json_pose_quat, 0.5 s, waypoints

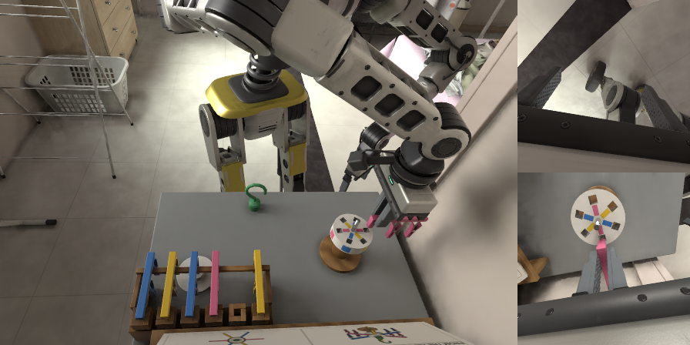R 473 0 947, 0 0 -100, -93 37 0, 11. L 219 251 642, 0 0 -100, 26 -97 0, 110. Base. Camera 642 -372 1405, -57 34 -74, 43 90 7
{"right": {"position": [0.473, 0.000, 0.947], "rotation": [0.000, -0.563, 0.827, 0.001], "gripper": 0.011}, "left": {"position": [0.219, 0.251, 0.642], "rotation": [0.000, 0.991, 0.130, 0.001], "gripper": 0.110}, "base": [0.000, 0.000, 0.000]}

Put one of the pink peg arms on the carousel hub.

{"right": {"position": [0.473, 0.000, 0.941], "rotation": [0.000, -0.563, 0.826, 0.001], "gripper": 0.000}, "left": {"position": [0.219, 0.250, 0.642]}}
